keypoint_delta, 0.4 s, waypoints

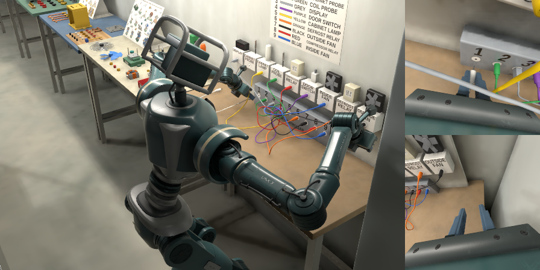R 486 776 1154, 51 71 49, 69 0 -72, 30. L 198 954 1880, 58 72 37, 53 0 -85, 12. Base. Camera 1021, -2 53 85, 100 4 0

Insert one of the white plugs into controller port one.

R500500500 L501499501494501510507501490 B500500500
